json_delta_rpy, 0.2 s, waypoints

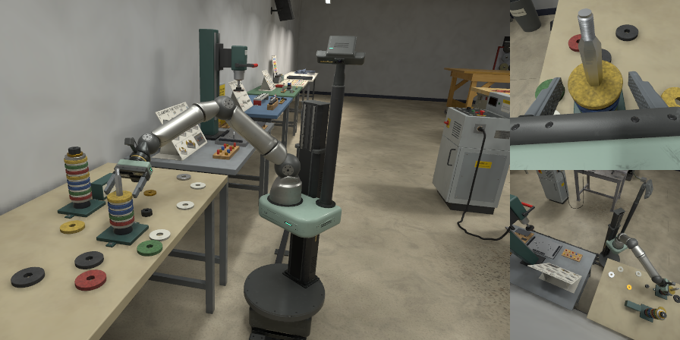R 768 -55 148, 71 51 -49, 59 -81 0, 88. Base. Camera 1170 996 601, -65 -69 -33, -74 67 3

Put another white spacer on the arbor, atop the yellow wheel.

{"arm": {"position": {"x": -27.0, "y": -8.6, "z": 3.2}, "rotation": {"roll": -0.8, "pitch": 0.8, "yaw": -0.5}}}
